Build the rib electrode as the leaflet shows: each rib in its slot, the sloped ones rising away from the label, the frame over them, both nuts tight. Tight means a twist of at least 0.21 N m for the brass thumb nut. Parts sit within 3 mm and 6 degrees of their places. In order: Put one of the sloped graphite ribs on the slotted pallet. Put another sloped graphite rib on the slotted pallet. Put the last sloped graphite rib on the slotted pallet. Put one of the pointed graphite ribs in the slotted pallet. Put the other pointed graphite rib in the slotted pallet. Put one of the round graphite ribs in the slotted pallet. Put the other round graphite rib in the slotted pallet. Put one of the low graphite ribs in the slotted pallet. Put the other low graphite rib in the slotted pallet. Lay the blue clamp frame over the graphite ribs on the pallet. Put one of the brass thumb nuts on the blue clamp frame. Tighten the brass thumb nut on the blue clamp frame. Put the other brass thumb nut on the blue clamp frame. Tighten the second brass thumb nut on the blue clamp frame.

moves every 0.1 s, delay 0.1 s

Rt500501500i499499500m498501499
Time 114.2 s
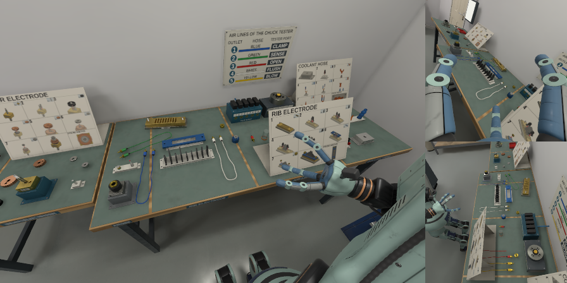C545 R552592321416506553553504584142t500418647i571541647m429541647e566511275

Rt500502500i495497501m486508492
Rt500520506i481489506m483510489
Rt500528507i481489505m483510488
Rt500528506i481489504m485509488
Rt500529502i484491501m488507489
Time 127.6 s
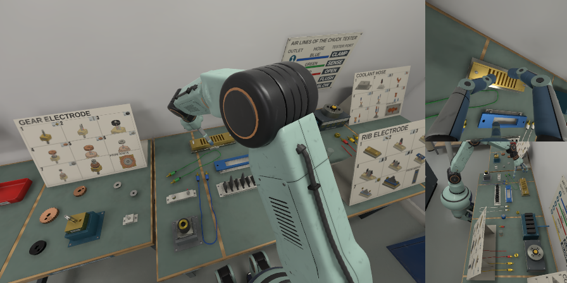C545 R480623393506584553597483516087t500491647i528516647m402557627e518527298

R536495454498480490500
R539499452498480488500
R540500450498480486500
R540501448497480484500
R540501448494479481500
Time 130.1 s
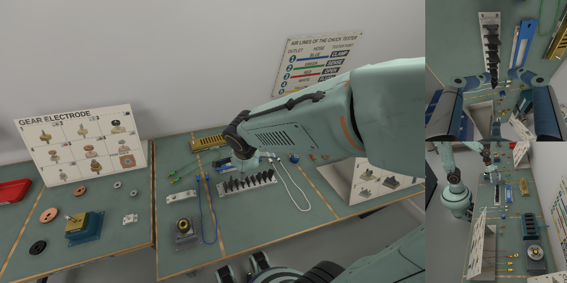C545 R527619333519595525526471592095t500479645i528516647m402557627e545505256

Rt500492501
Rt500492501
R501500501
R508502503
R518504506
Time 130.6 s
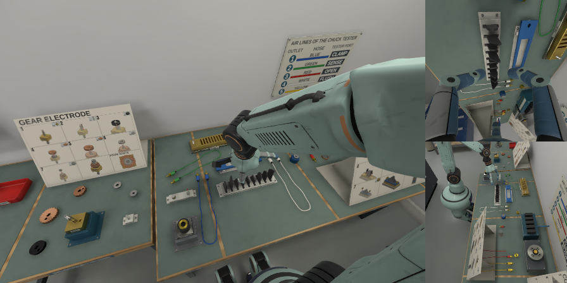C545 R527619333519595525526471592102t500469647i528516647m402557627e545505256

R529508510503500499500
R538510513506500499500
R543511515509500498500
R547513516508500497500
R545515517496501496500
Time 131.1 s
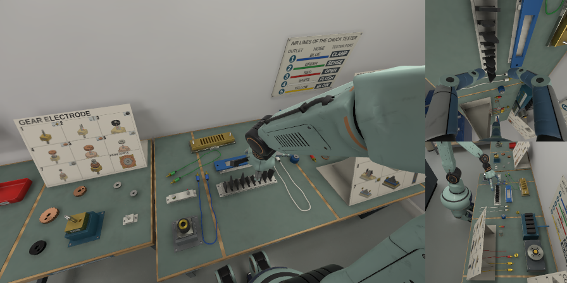C545 R546624340520592534525462589102t500468647i528516647m402557627e543506259

R542518517484501496500
R532523514479500498500
R522528510481500499500
R511532505489500499500
R505534502
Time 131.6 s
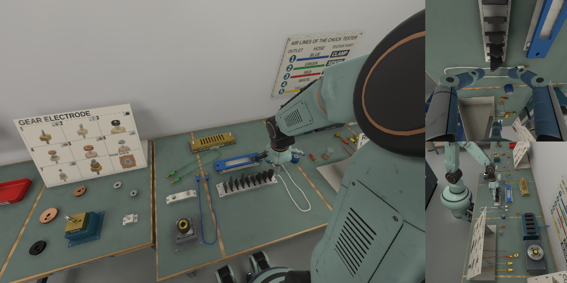C546 R563637346523597507525487596102t500468647i528516647m402557627e544514285

R502527501
R500519500
R499509500
R500503500
hold
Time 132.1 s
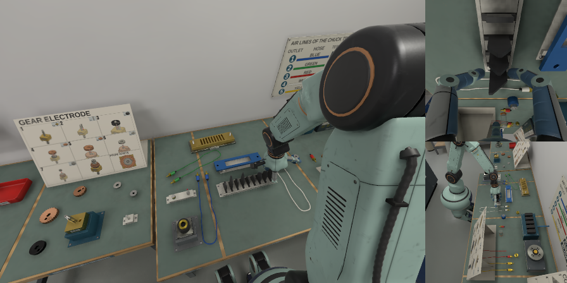C546 R564648347524597506525488596102t500468647i528516647m402557627e544517292

hold
hold
R499499501
R498498502
R498498502
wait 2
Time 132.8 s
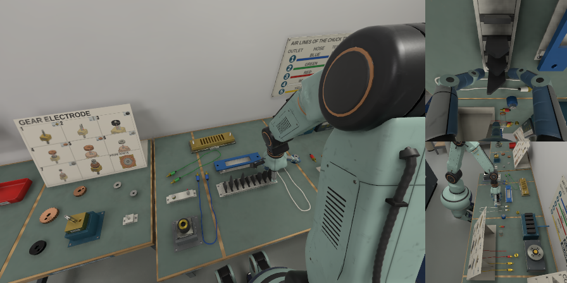C545 R564647347524597506525488596102t500468647i528516647m402557627e544517291

hold
Rt500506500i496497500
hold
Rt500506500i496497500
Ri496497500
Ri495498500
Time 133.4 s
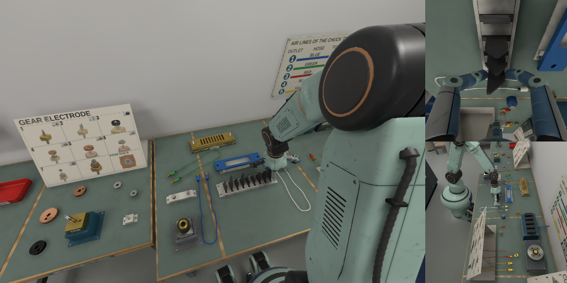C545 R564647347524597506525488596095t500475647i524514647m402557627e544517291

hold
Ri496498499
Rt500501499i496497498
Rt500502499i495496498
Rt500503499i495496498
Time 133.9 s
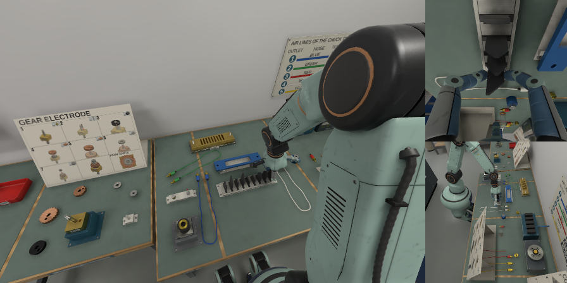C545 R564647347524597506525488596092t500475647i520512647m402557627e544517291

Rt500504499i495496498
Rt500505499i496496498
R500499500i496495498
R500494500
R500487500
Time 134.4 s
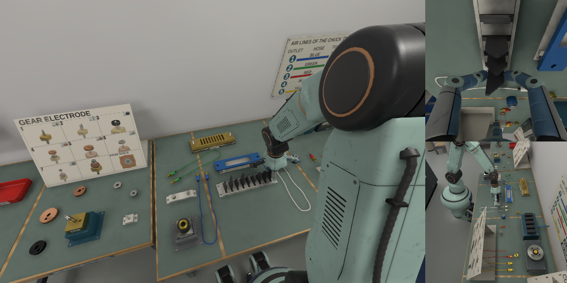C546 R564646347524597506525488596091t500476647i519512647m402557627e544517291

R500479500
R500472500
R499465500
R497460502501496499500
R489465506505481496500
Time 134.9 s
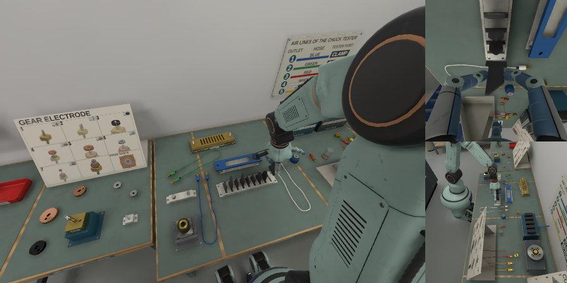C546 R563632347524597507524487596091t500476647i519512647m402557627e544512282

R480474510509465492500
R473485515511457490500
R469495518509456489500
R467499521502456489500
R466500522497455488500
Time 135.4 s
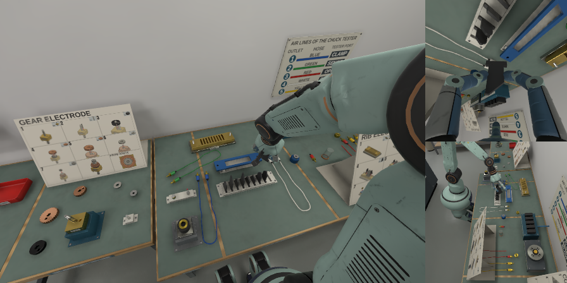C545 R549622357522590539446477581091t500476647i519512647m402557627e542508269

R467501522495456489500
R468500521494456490500
R470500520495456492500
R471500520497457494500
R473500519500460496500
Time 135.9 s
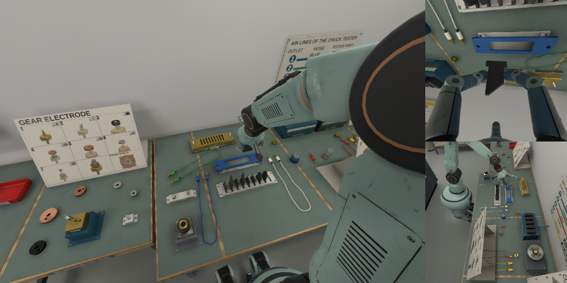C545 R531622369503591542401496515091t500476647i519512647m402557627e540510276

R475500517502462498500
R477500517503464499500
R477500517504465500500
R477501516505465500500
R479501515504469501500
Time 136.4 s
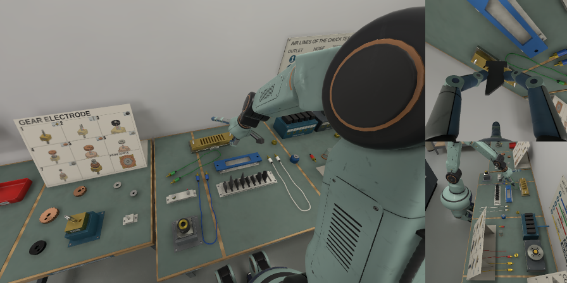C545 R518622377479589540411500454091t500476647i519512647m402557627e540513283

R483500512503475501500
R489500508502483501500
R496500503501493501500
hold
hold
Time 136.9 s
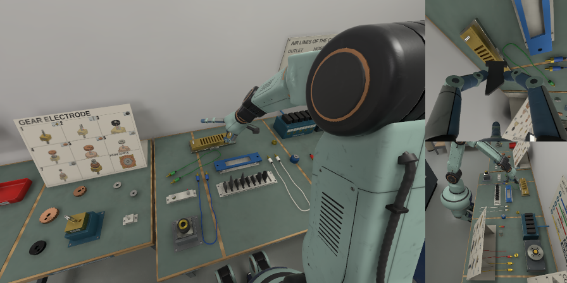C546 R511622382465587535431501428091t500476647i519512647m402557627e540517290

hold
R499500501500499500500
R496500507497494500500
R492500514493490499500
R491500518491487498500
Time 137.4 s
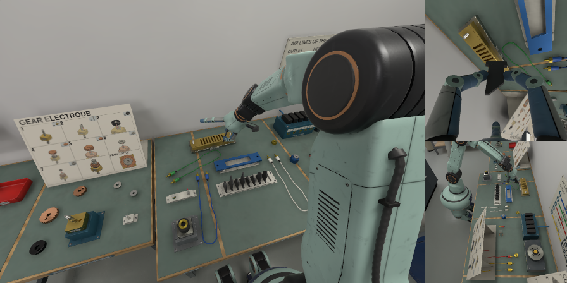C545 R510622384463588530435499424091t500476647i519512647m402557627e540518292

R490500519490485497500
R490500519491485497500
R489500519491486497500
R489500519491486496500
R489501519492486496500
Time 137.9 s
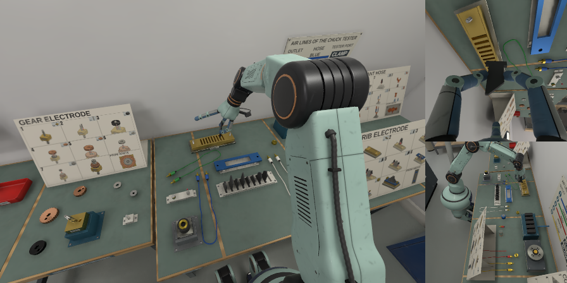C545 R503622394465594501460486409091t500476647i519512647m402557627e536535313

R488502519492485495500
R489504518492486495500
R490511515494490496500
R493519511497493498500
R496526506499497499500
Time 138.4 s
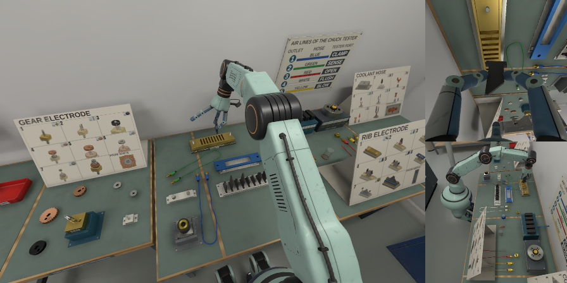C546 R499626402475595482480477405091t500476647i519512647m402557627e531559328

R498530502500499500500
R499526501
R500517500
R500508500
hold
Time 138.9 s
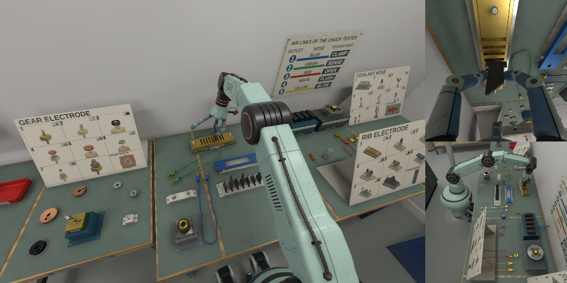C546 R498638403475595482481477405091t500476647i519512647m402557627e530563330

hold
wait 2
R500500501
R499501502500499500500
R499503502
R500505501499499500500
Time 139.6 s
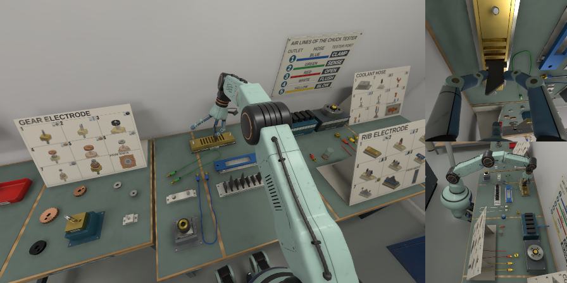C545 R498638403475595482481477405091t500476647i519512647m402557627e530565331

R500504500500499500500
R500503500501500500500
R500501500502500500500
R500501501503500501500
R500502500505500502500
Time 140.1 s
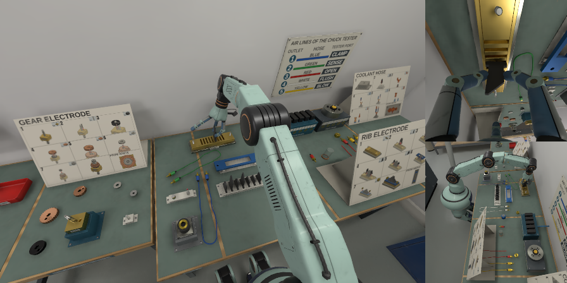C545 R498640404475595483482478404091t500476647i519512647m402557627e530564331

R500502498507500502500
R501503496506500502500
R501504497505500501500
R501504498504500501500
R500504498
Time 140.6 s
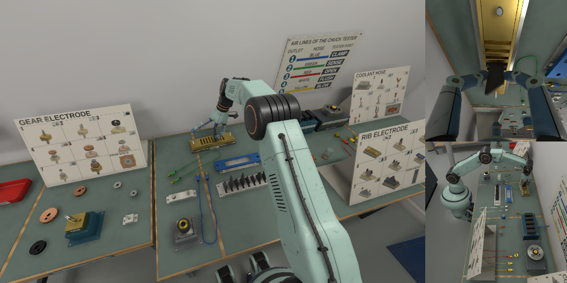C545 R498642403472596493483488402091t500476647i519512647m402557627e531554326

R501504499
R500503500
hold
hold
Rt500494500i504502500
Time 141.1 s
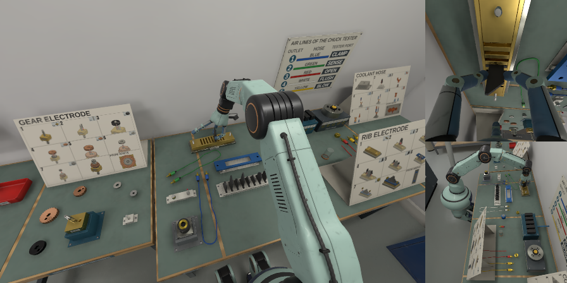C545 R498643402471596494483488402091t500476647i519512647m402557627e531554326

Rt500496498i503502499
Rt500496498i503502499
Rt500494500i504502500
Rt500495501i505503501
Rt500497501i505502501
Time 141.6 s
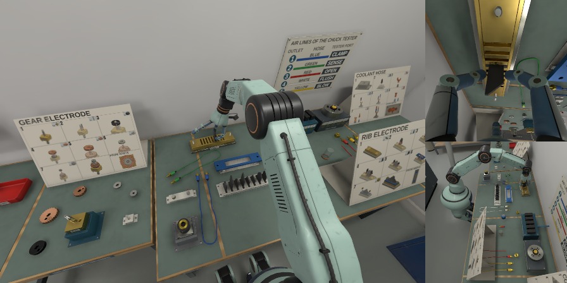C545 R498643402471596494483489402099t500469646i523514646m402557627e531554326

hold
Rt500501500
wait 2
R500491500
R501480499500501500500
R502472496501507500500
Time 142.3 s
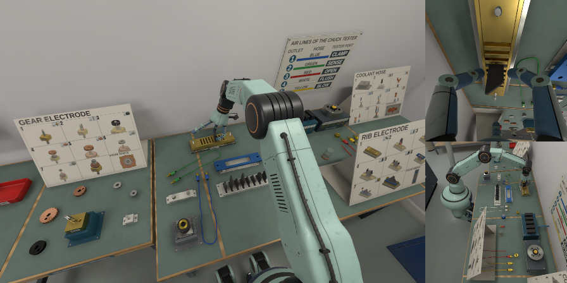C546 R498641402471596494483489402102t500468646i527516647m402557627e531553326

R504468492503515501500
R508475483507526504500
R512485475511535506500
R515492469511541509500
R516497467510544511500
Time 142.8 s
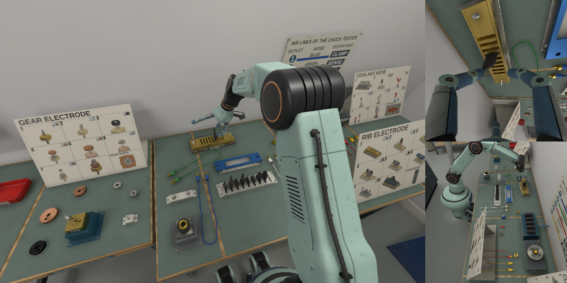C546 R501629396468593515448496414102t500468646i527516647m402557627e535532310

R518501466505545510500
R517501466499545510500
R514501470496540509500
R512501476494534507500
R511501479494530506500
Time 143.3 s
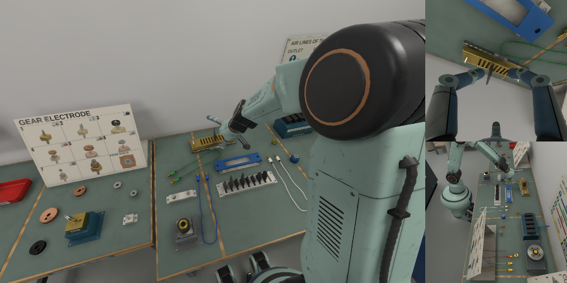C545 R511628378480587546402485486102t500468646i527516647m402557627e537515286

R510501480495530506500
R510500479496530506500
R510499480497529506500
R511500479497531507500
R512500478498533508500
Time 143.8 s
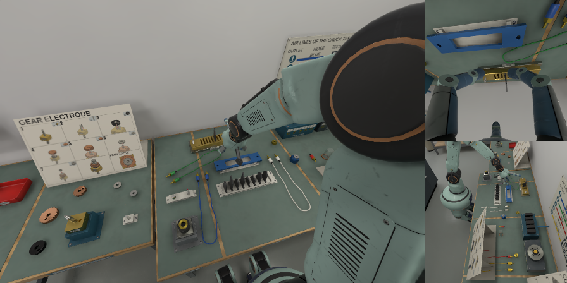C545 R518628366495589546413474541102t500468646i527516647m402557627e538511278

R512500477499534508500
R514500474497539508500
R515500471494543508500
R516502471489546507500
R516505472485546505500
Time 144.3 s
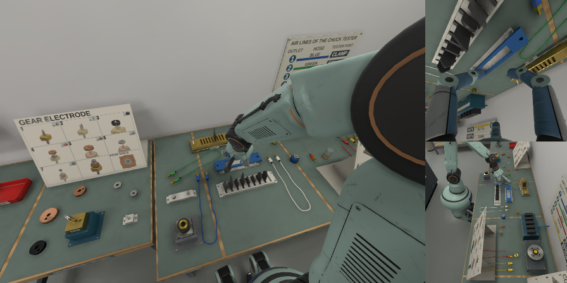C545 R525628353511591539459468585102t500468646i527516647m402557627e539509272

R514514475486541503500
R511523478489535501500
R508531485493522500500
R504534493497508500500
R501530497
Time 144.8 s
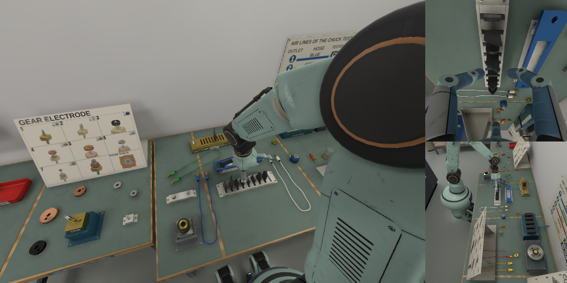C545 R532637340523597508524487596102t500468646i527516647m402557627e536512280

R500522499
R499511500
R500504500
hold
hold
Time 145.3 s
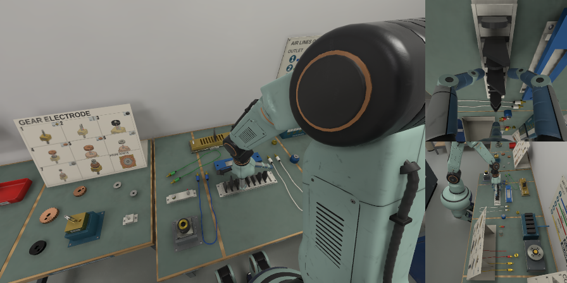C545 R532647339524597506525488596102t500468646i527516647m402557627e534516287

hold
hold
R501500499
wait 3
Rt500505501i496498501
hold
Rt500506500i496498500
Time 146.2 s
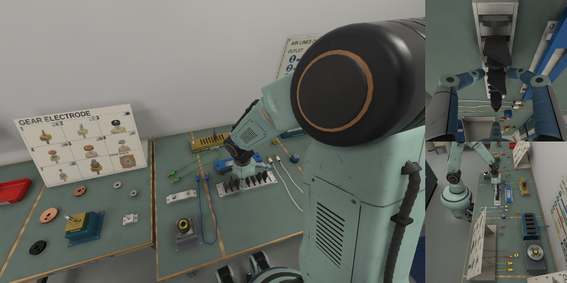C545 R533647339523597507525487596099t500470647i526515647m402557627e534516287

Ri495497499
hold
hold
Ri498498500
Rt500502500i496497499
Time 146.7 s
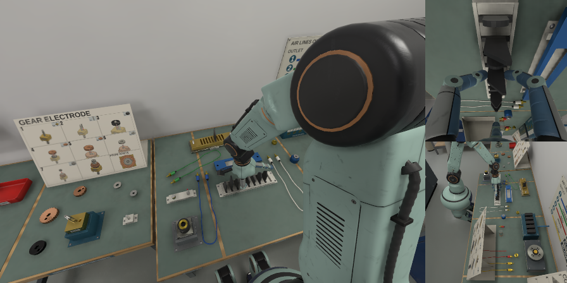C545 R533647339523597507525487596093t500474647i521512647m402557627e534516287

Rt500503499i495497499
Rt500504499i495496499
Rt500505499i496496498
Rt500505499
R500499500i497496498
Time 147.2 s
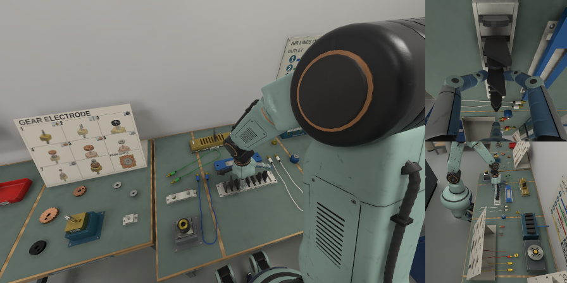C545 R533647339523597507525487596091t500476647i519512647m402557627e534516287

R500494500i498495498
R500487500
R501479500
R501472500
R500464500
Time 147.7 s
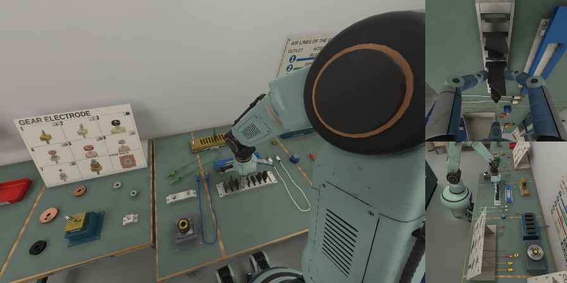C546 R533640339523597507525487596091t500476647i521512647m402557627e536514283

R498460502501500500500
R495465508508500501500
R492474515515499502500
R488484524520499503500
R484492531523499504500
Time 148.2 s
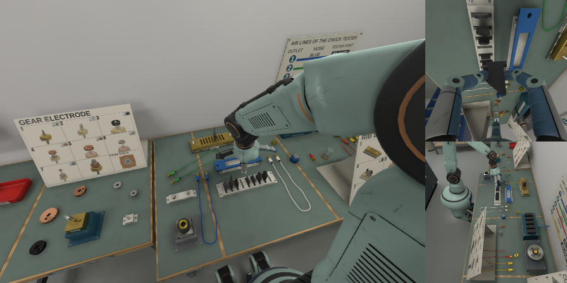C545 R530623344521595522525473593091t500476647i521512647m402557627e540508269

R480498536522499504500
R477500539518499504500
R476501543508498502500
R477501545498498499500
R479500543493499497500
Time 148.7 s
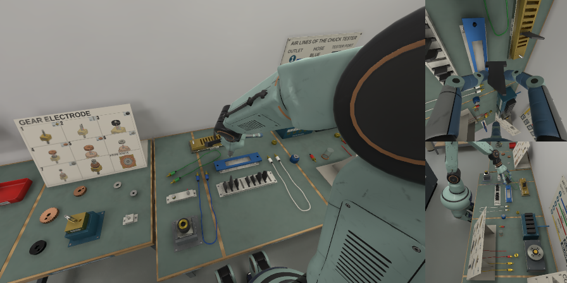C545 R519621366516587547525450583091t500476647i521512647m402557627e537510275

R480500539491499497500
R485500529493499498500
R491501519496499498500
R496500509
hold
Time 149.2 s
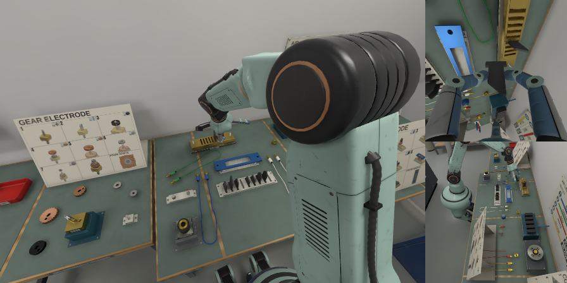C546 R511621382520591536521460589091t500476647i521512647m402557627e529519291

R500500500
R500500500
R499500501
R496500508499500500500
R491500516497501499500
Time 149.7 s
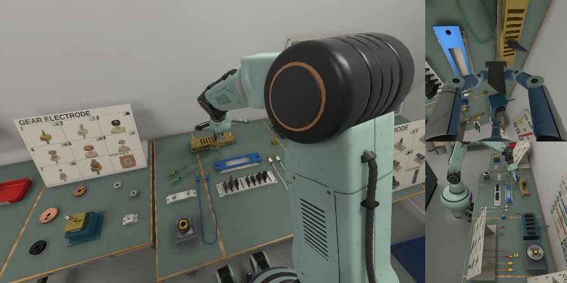C545 R510621384520591536521460589091t500476647i521512647m402557627e528520293

R485500526495501499500
R482501532493501499500
R483502532493501499500
R484505528495501499500
R489514519497501499500
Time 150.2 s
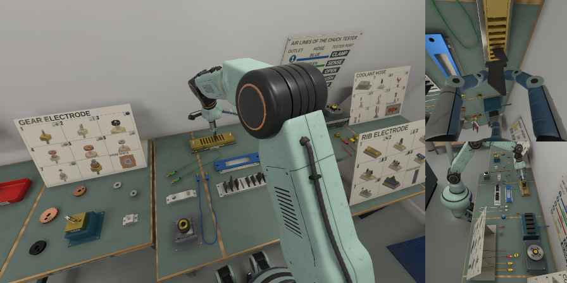C546 R502622397522594525522470593091t500476647i521512647m402557627e522532306

R493523511498500499500
R497529505
R499529502
R500523500
R500515500
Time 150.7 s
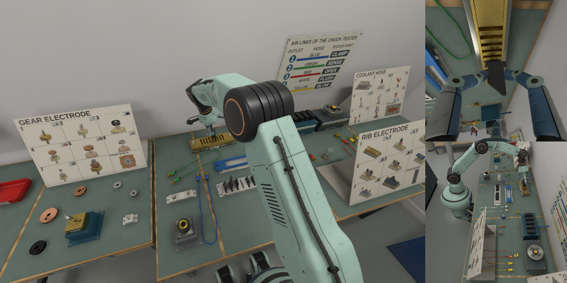C545 R499635402523595522522473594091t500476647i521512647m402557627e518543314

hold
R501502500
hold
hold
hold
R500501499
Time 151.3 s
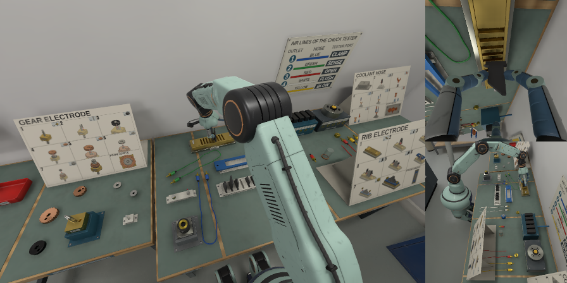C545 R499638402523595523522472593091t500476647i521512647m402557627e518544315

R501503498500500501500
R501504498
R501504499
R500505499
R500504499499500499500
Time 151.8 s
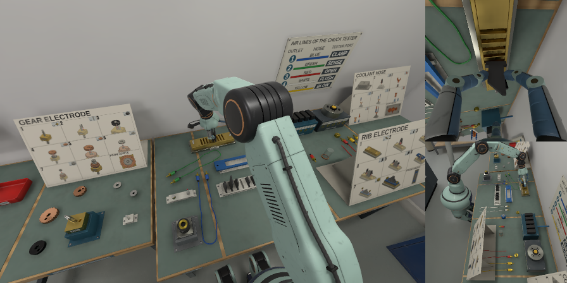C545 R500640401522595523523472593091t500476647i521512647m402557627e518544315

R500502499498500499500
R500501500497500499500
R500501501497500499500
R500502502495500499500
R499503503493501498500
